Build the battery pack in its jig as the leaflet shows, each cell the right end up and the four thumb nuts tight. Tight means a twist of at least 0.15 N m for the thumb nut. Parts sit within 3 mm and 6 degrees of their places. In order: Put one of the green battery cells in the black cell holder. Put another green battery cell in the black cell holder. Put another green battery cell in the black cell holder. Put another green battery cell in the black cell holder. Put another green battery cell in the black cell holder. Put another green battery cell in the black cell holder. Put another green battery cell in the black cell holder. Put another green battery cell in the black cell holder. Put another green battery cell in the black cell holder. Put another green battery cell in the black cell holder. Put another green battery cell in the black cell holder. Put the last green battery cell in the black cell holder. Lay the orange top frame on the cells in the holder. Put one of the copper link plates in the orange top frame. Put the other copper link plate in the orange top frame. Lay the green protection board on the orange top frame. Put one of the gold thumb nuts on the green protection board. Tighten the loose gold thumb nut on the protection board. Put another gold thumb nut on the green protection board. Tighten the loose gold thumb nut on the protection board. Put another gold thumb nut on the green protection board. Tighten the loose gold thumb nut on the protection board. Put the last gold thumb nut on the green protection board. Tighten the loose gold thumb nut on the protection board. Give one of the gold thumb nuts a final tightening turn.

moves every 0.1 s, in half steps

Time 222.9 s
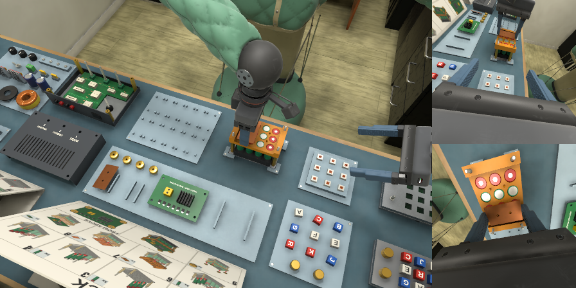C559 R516655358499600500463499407066e433554442 L569640334415540534537500593096e703629406

hold
hold
hold
R499496503500502500514
R499496503500502500510
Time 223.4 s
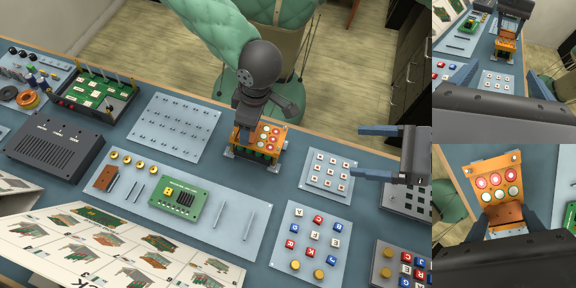C559 R516655358499600500463499407066e433554442 L569640334415540534537500593096e703629406

hold
hold
hold
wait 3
R499482503
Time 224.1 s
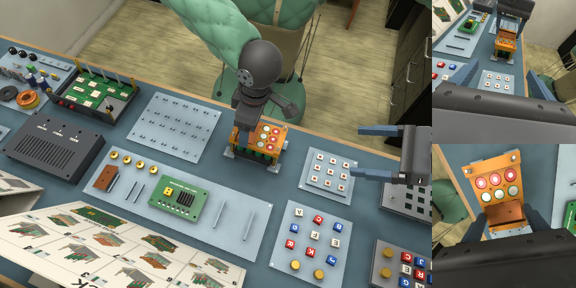C559 R516655358499600500462499407076e433554442 L569640334415540534537500593096e703629406

R499466503
R499454503e507492502
R498452501
R486460497
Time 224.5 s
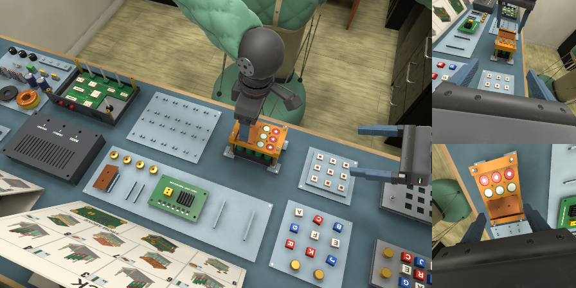C559 R516648358499600500462499407076e433551445 L569640334415540534537500593096e703629406

R472472493
R456482491
R448486487499500498500
R437492485498500494500e468522506
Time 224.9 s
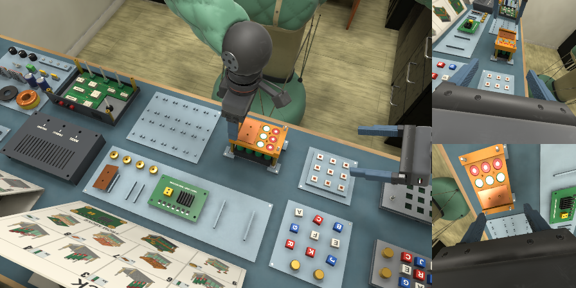C559 R508643355500600500462499407076e428551447 L569640334415540534537500593096e703629406

R428500484497500493500
R413506484496500491500
R408510483496498489500
R399514482493500488500
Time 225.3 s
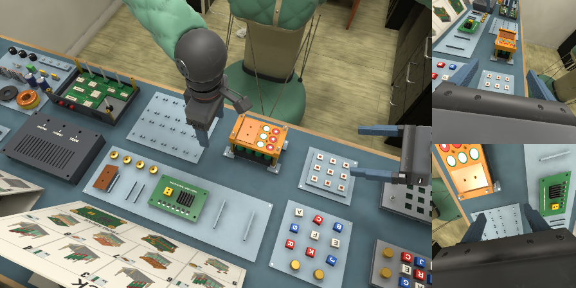C559 R491645351506600497463500407076e416557452 L569640334415540534537500593096e703629406

R397516481493500488500e439550521
R395514482493500488500
R395510482495500487500
R394512480494500485500
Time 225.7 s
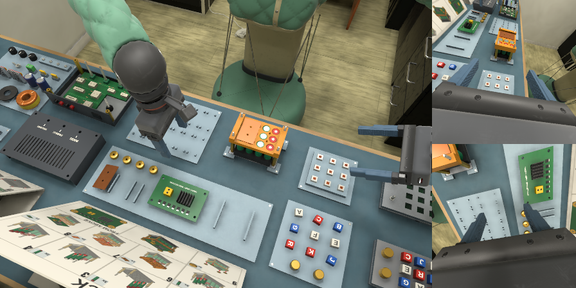C559 R470648347516599493463500407076e401566459 L569640334415540534537500593096e704629406

R396514479493500486500e455558517
R399518482493500488500
R403518485495500487500
R409518485495500487500
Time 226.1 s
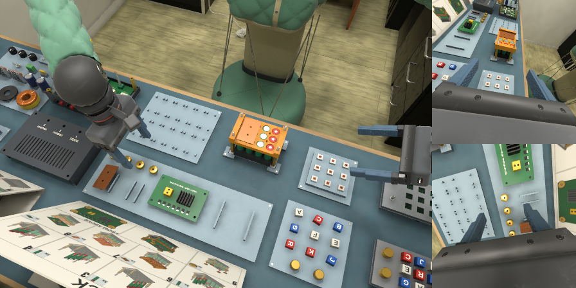C559 R449652342526596490463500407076e391577465 L569640334415540534537500593096e704629406

R417516484494500489500e477550502
R428518484494500489500
R442518488496500491500
R460526489498500494500
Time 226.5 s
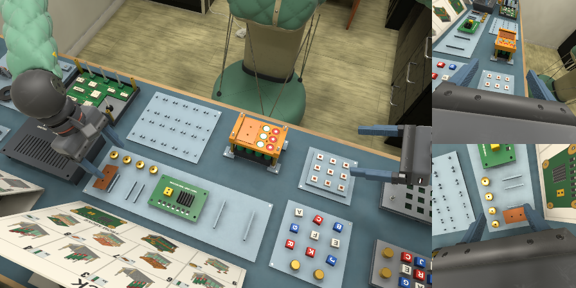C559 R433657338533593487463500407076e386585468 L569640334415540534537500593096e704629406

R475530490
R485536493
R485538495
R488534496e511524477
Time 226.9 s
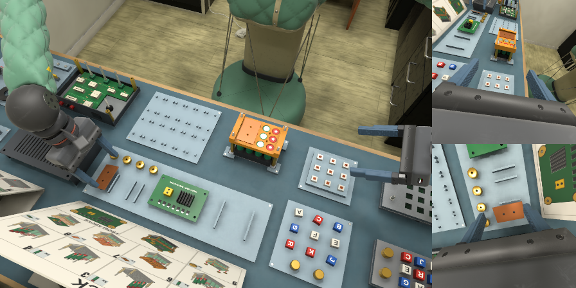C559 R429664336534593486463500407076e385591467 L569640334415540534537500593096e704629406

R490526497
R496512500
hold
hold
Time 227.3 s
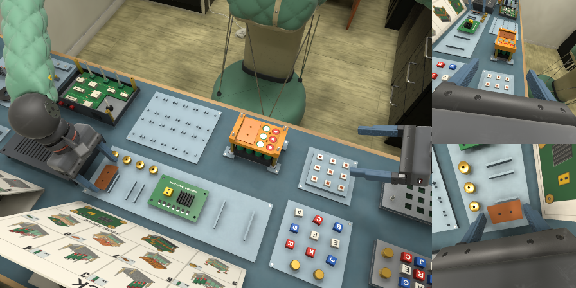C559 R428668336534593486463500407076e385592466 L569640334415540534537500593096e704629406

R501498502
R502502499
R502504499501500502500
R502506499
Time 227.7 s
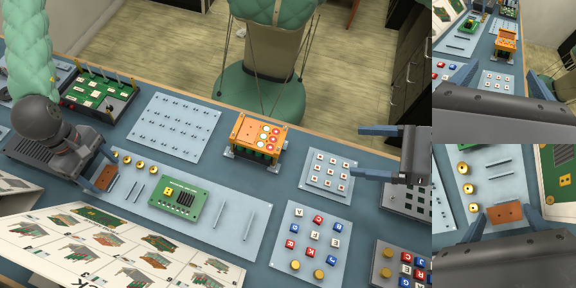C559 R429669335533593487463500407076e386592465 L569640334415540534537500593096e704629406

R502504499499500503500
R500504500499500503500
R501500502
R499500503
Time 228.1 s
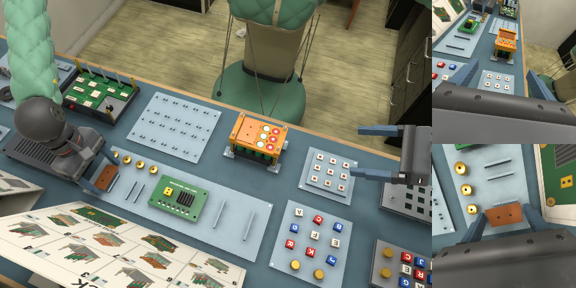C559 R429670335532594486463499407076e386592464 L569640334415540534537500593096e704629406

hold
hold
R499496503500500500460
R499496503500500500460
R499496503500500500460
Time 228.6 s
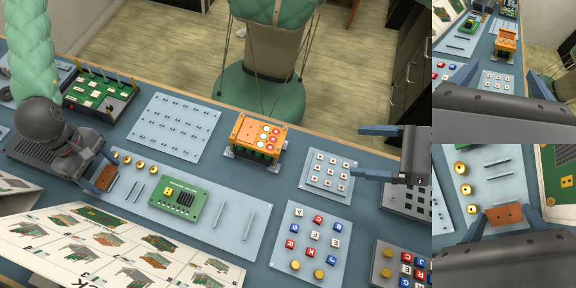C559 R429670335532594486463499407066e386592464 L569640334415540534537500593096e704629406

hold
R499498503500500500490
R499496503500500500490
R501496502500500500490
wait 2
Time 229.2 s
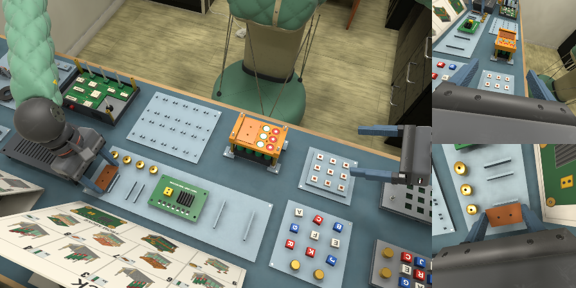C559 R429670334532594487463499407066e387592464 L569640334415540534537500593096e704629406

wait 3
R498488505
R497478503
R495466504
R500460504
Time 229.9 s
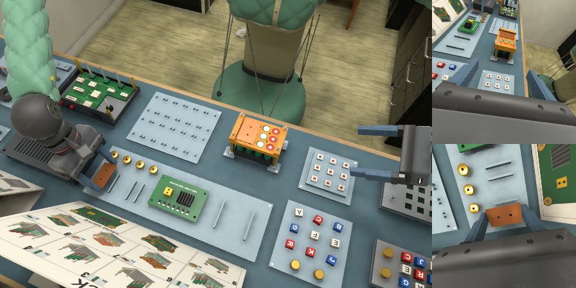C559 R429667335532594487463499407066e386591465 L569640334415540534537500593096e704629406

R511452507
R529444508e517478487
R542440510
R551446511
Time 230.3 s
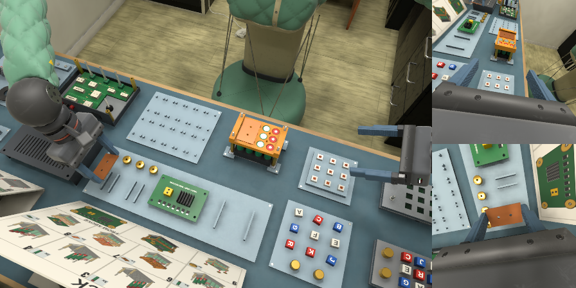C559 R434657336532594487463499407066e388585466 L569640334415540534537500593096e704629406

R561460514501500504500
R572472516502500506500
R580480515503500507500e537472467
R584484513505500509500
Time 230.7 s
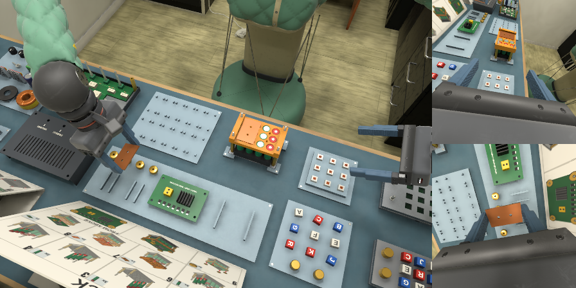C559 R448651338528595488463499407066e392578464 L569640334415540534537500593096e704629406

R591484515505500509500
R594484518504500509500
R597482519504500509500e555466458
R601482520504500511500
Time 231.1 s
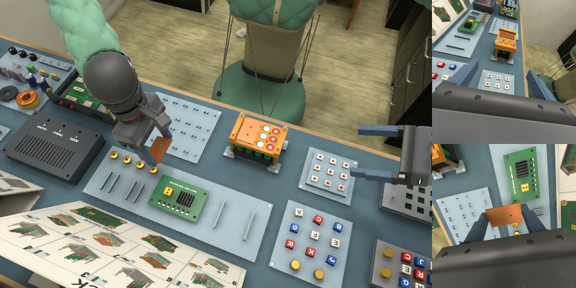C559 R467648341522597491463499407066e400570459 L569640334415540534537500593096e704629406

R601484520504500511500
R599488520504500511500
R596488522504500511500e570472454
R598488523504500511500
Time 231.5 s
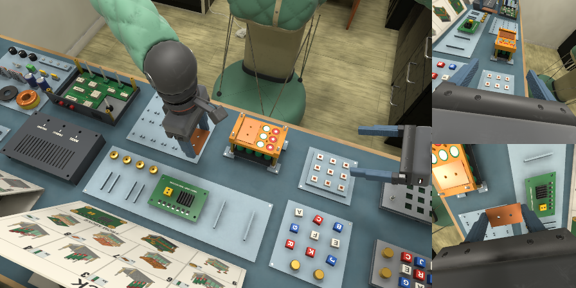C559 R489646345513599494463499407066e413561452 L569640334415540534537500593096e704629406

R599488519504500509500
R597488515505500509500e582482450
R589490516505500509500
R581490517504500509500
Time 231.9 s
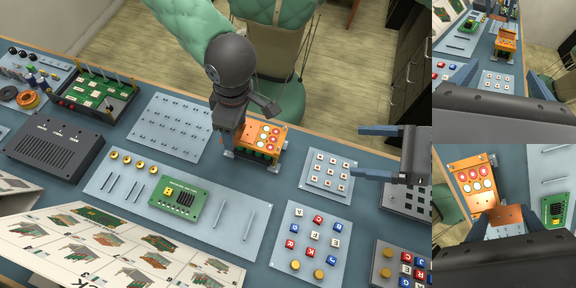C559 R509644349506600498463500407066e428554445 L569640334415540534537500593096e703629406

R573490518504500509500
R566492516503500507500
R554500514
R543508512
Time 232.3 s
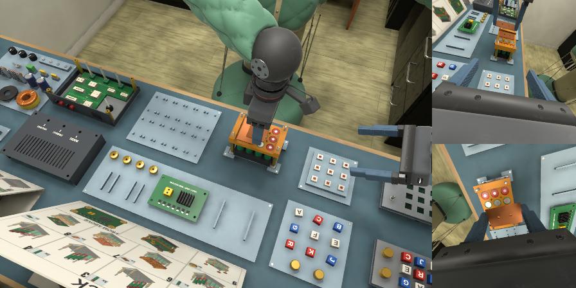C559 R523643351500600499463500407066e439551441 L569640334415540534537500593096e703629406

R531512510
R526516512e528512479
R514522508
R506526504
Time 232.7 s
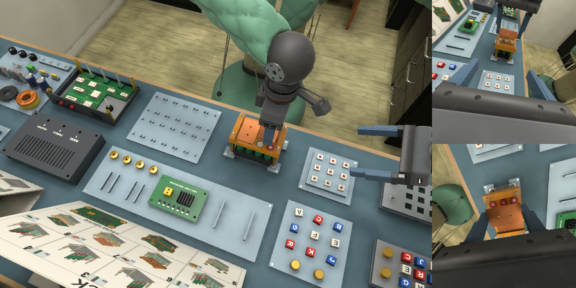C559 R529647353501600499463500407066e443552439 L569640334415540534537500593096e703629406

R499528503
R499524503
R499512503
hold
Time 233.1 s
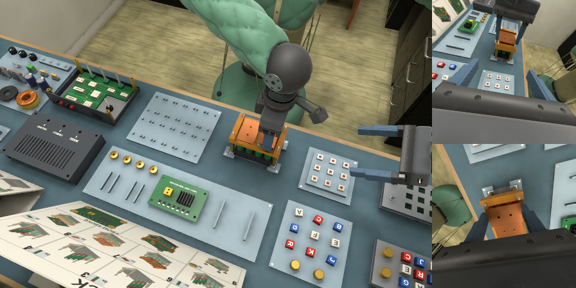C559 R529653353501600500463500407066e443554437 L569640334415540534537500593096e703629406

hold
hold
hold
R499500503
R498502501
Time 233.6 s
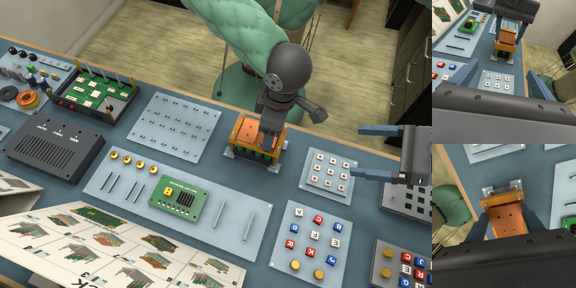C559 R529653353501600499463500407066e443554437 L569640334415540534537500593096e703629406

R498502501
R496500501
hold
R499498503
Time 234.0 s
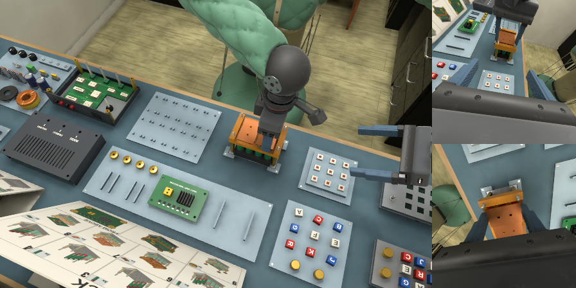C559 R528654353501600499463500407066e443555437 L569640334415540534537500593096e703629406

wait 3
R500498504
R500500504
hold
R499500503
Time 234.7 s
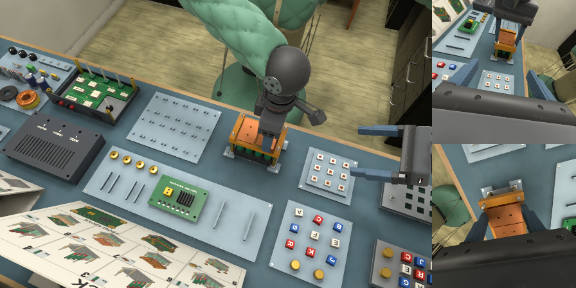C559 R528654353501600499463500407066e443555437 L569640334415540534537500593096e703629406

R499500503
R499500503
R499500503
hold
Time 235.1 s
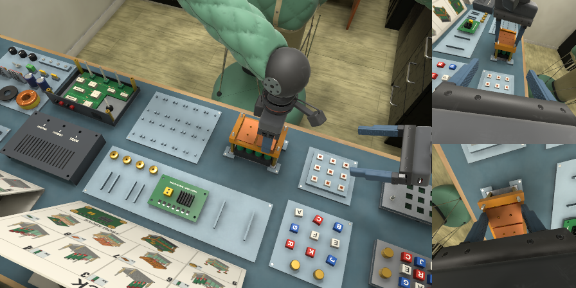C559 R528655353501600499463500407066e443555436 L569640334415540534537500593096e703629406

hold
hold
R499498503500500500527
hold
hold
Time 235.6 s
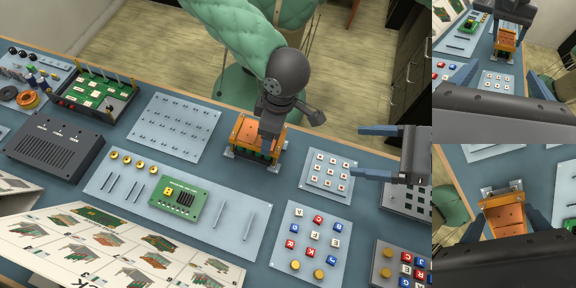C559 R528655353501600499463500407091e443555436 L569640334415540534537500593096e703629406

hold
R499496503
hold
hold
hold
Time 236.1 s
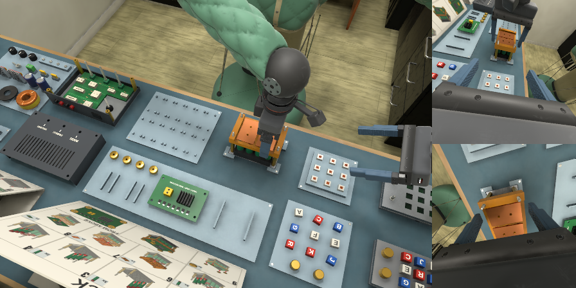C559 R528655353501600499463500407093e443555436 L569640334415540534537500593096e703629406

R499480503
R499464503
R499452503
R497452503
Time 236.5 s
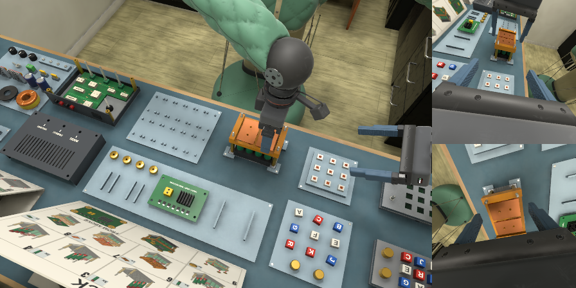C559 R528648353501600499463500407093e442553438 L569640334415540534537500593096e703629406

R487462494e507498497
R475474486
R464484479
R457488476500500500505
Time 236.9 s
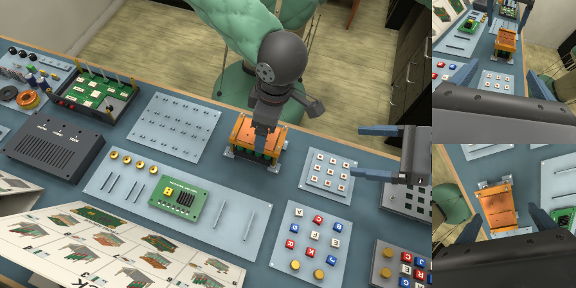C559 R523644349501600499463500407093e441552440 L569640334415540534537500593096e703629406

R444496470
R430504462
R413510456498500501497
R400512450e480540486
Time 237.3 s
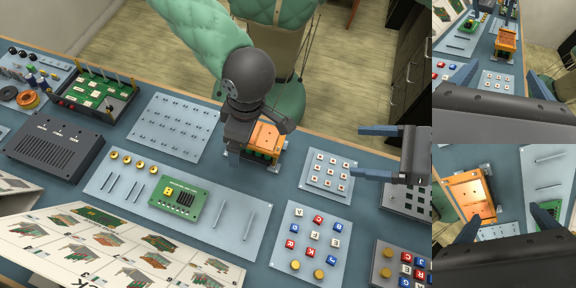C559 R508645340501600499463499407095e435557440 L569640334415540534537500593096e703629406

R398516449501500502500
R401514447
R404520448
R409522455
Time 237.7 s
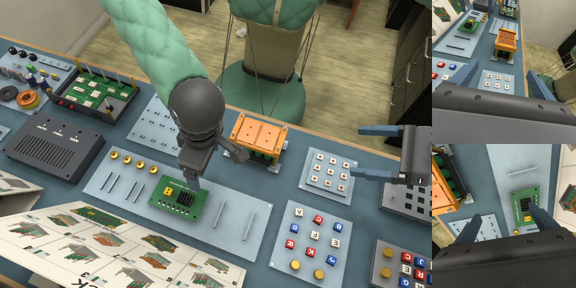C559 R487650329500600500463500407095e429564438 L569640334415540534537500593096e704629406

R420526464
R434526471e501540480
R457532482
R477536489
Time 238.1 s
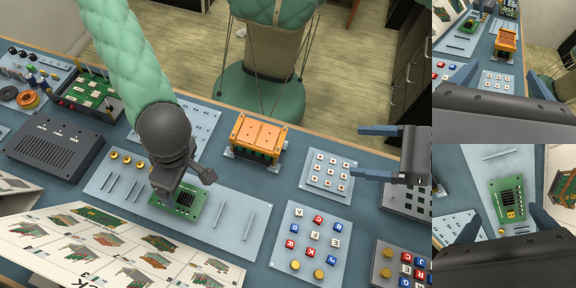C559 R476656323500600500463500407095e427570437 L569640334415540534537500593096e704629406

R487542494
R490544495
R490542497
R493530498
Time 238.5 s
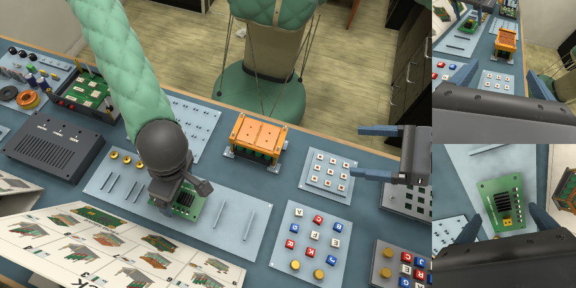C559 R474666321500600500463500407095e426576435 L569640334415540534537500593096e704629406

R497514499
hold
hold
hold
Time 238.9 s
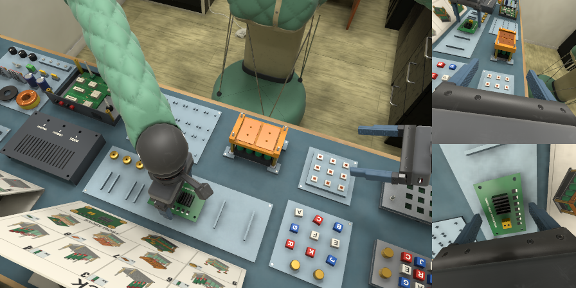C559 R474667321500600500463500407095e426577434 L569640334415540534537500593096e704629406

R497502503
R497506503500502500500
R497508503
R499508503
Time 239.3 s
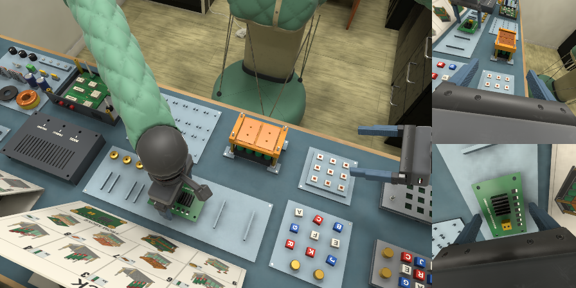C559 R473669321500600500462500407095e426578434 L569640334415540534537500593096e704629406

R499508503
R499506503
R499502503
hold
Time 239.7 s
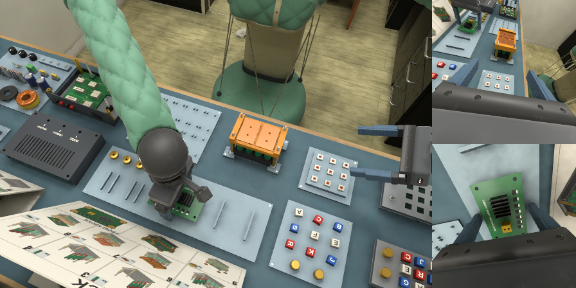C559 R473671321500600500462500407095e426579434 L569640334415540534537500593096e704629406

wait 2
R499496503500500500460
R499496503500500500460
R499498503498500501460
R499498503498500501460
R499498503500500500490
